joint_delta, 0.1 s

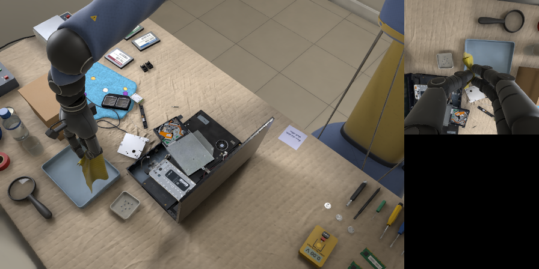R joints 95 29 -119 40 -67 22 -167, 1058 -501 181, 14 2 -99, 5 -100 -1, 0, tips 0 -9 177, 15 8 179, -15 9 179. Torso joints 743. Camera 1180 73 1009, -39 -39 -83, -71 70 0

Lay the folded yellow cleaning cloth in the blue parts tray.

R493483492466504511490501t500511495i500489496m500492496
